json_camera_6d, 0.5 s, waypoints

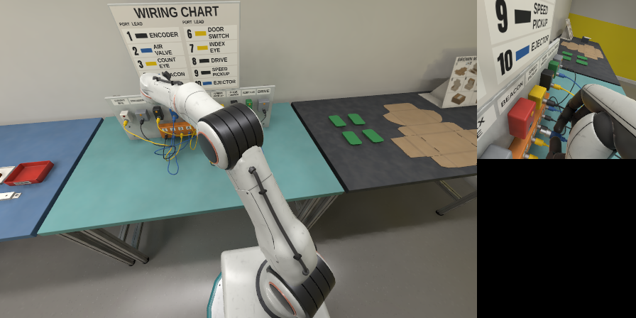R -156 -176 838, -4 33 94, 100 -7 6, 0, tips 24 50 155, 26 80 157, 10 64 89, -14 61 79, -31 60 72. Base. Head -8 49. Camera 1503, 0 -66 -75
{"arm": {"position": [-0.156, -0.176, 0.838], "rotation": [-0.084, -0.940, 0.331, 0.996, -0.067, 0.063], "gripper": 0.000, "thumb": [0.024, 0.050, 0.155], "index": [0.026, 0.080, 0.157], "middle": [0.010, 0.064, 0.089], "ring": [-0.014, 0.061, 0.079], "little": [-0.031, 0.060, 0.072]}, "base": [0.000, 0.000, 0.000], "head": [-0.135, 0.849]}

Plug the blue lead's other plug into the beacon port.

{"arm": {"position": [-0.156, -0.183, 0.841], "rotation": [-0.096, -0.939, 0.331, 0.995, -0.077, 0.070], "gripper": 0.001, "thumb": [0.025, 0.056, 0.153], "index": [0.027, 0.074, 0.155], "middle": [0.010, 0.064, 0.089], "ring": [-0.015, 0.061, 0.079], "little": [-0.030, 0.060, 0.072]}, "base": [0.000, 0.000, 0.000], "head": [-0.133, 0.849]}
